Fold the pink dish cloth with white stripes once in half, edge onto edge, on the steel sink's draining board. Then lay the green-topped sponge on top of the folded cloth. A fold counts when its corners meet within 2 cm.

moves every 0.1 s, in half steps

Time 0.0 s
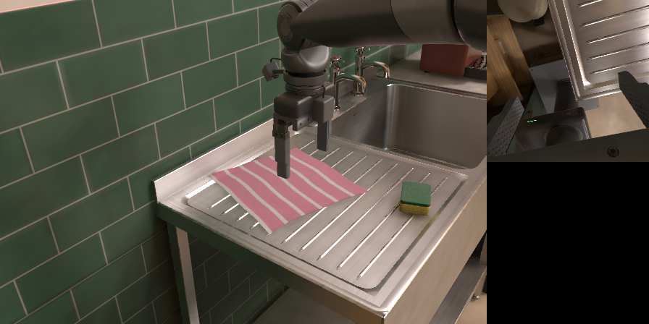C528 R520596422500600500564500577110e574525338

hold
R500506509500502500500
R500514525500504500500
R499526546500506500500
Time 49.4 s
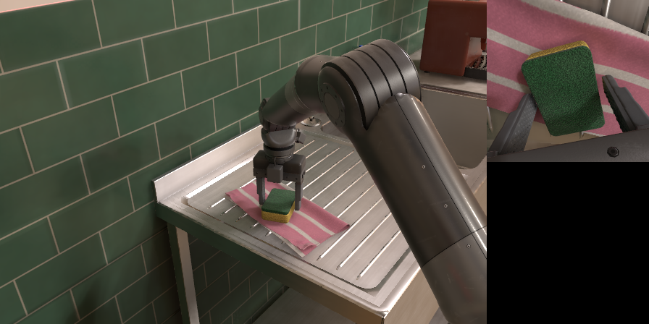C528 R512652473499600500594501466081e536551385

hold
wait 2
R500490500
R500474500
R502450499
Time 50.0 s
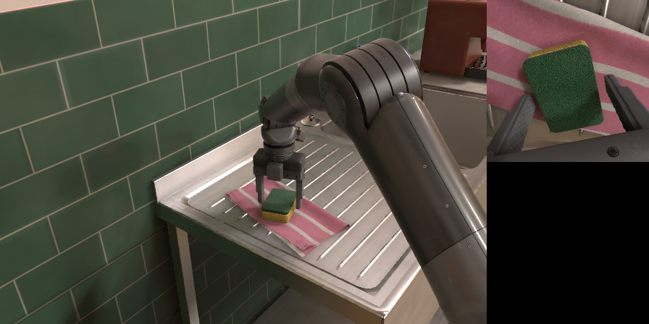C528 R512650473499600500594501466081e536550384

R501428497
R505410488
R510400477
R516402467
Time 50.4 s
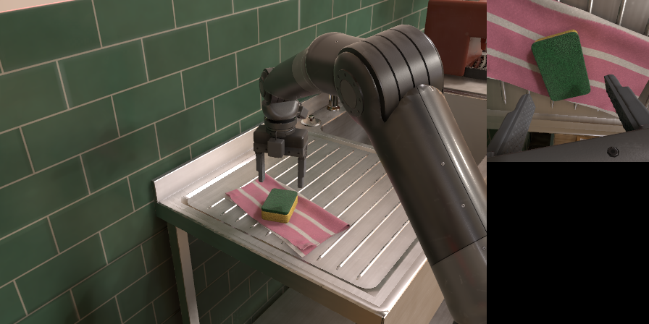C528 R513633471499600500594501466081e541544378

R519414458
R520434460
R515454467
R509474479
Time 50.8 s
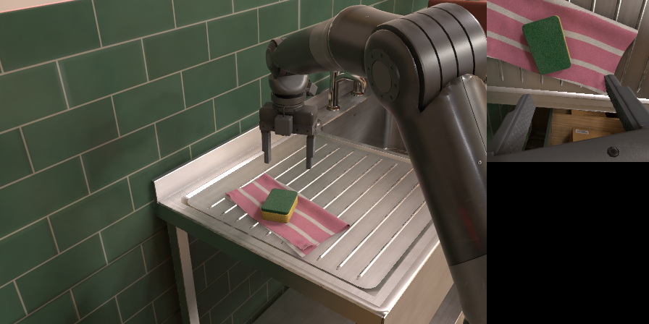C528 R517618463499600500594501466081e547537369

hold
hold
hold
hold
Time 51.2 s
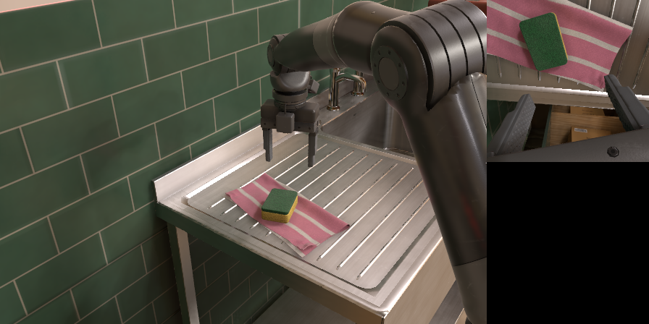C528 R517617462499600500594501466081e548537368

hold
hold
hold
hold
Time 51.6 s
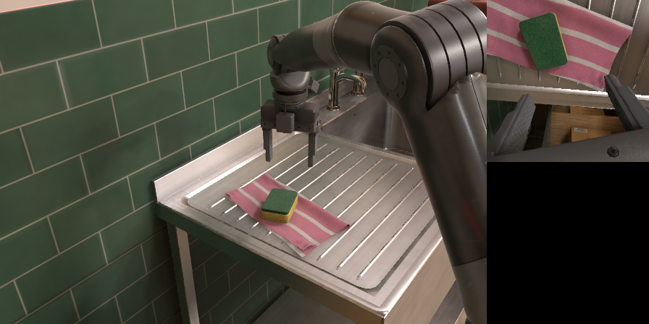C528 R517617462499600500594501466081e548537368

hold
hold
hold
hold
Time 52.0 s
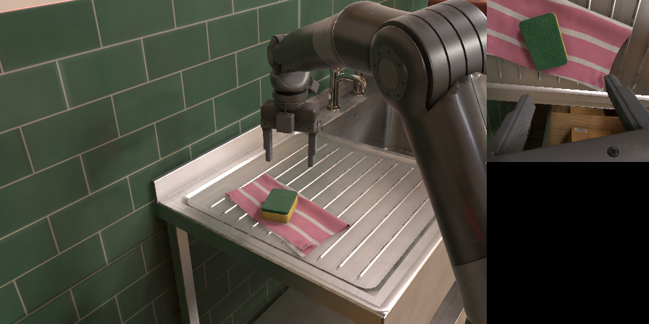C528 R517617462499600500594501466081e548537368

done
